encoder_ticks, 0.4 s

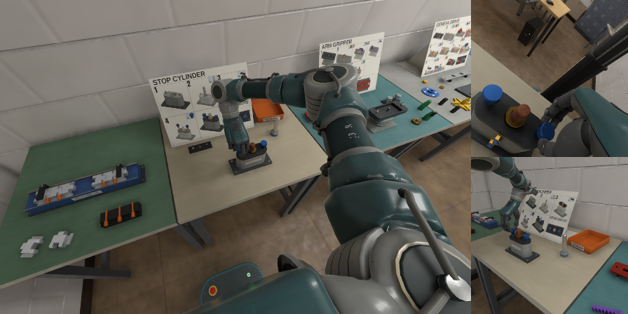R joints 87 32 -110 68 116 -100 -149, 511 -189 123, 0 1 -100, -100 -5 0, 18, tips 14 29 124, 24 63 125, 6 63 125, -10 43 56, -22 41 51. Torso joints 810. Base. Head -20 55. Camera 121 -28 671, 54 -20 -82, -34 -94 0
3033,2407,791,2821,3362,914,351,18,14,29,124,24,63,125,6,63,125,-10,43,56,-22,41,51,810,0,0,2048,1820,2673

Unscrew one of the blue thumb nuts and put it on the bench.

3053,2372,760,2885,3231,876,143,4,13,43,120,22,54,123,6,53,121,-11,42,56,-21,41,51,810,0,0,2048,1820,2673
